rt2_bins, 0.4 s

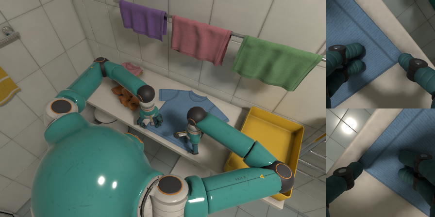R 353 -159 881, -1 0 -100, 67 75 -1, 42, tips 0 -30 145, 12 29 147, -12 29 147. L 336 64 880, 0 0 -100, -75 66 0, 42, tips 0 30 146, 12 -29 146, -12 -29 146. Base. Camera -22 -296 1667, 48 37 -79, 59 -81 -2

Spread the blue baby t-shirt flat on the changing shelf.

0 128 128 125 128 128 128 172 128 129 128 128 128 128 128 127 128 128 128 124 128 128 128 169 128 128 128 128 128 128 128 128 128 128 128 128
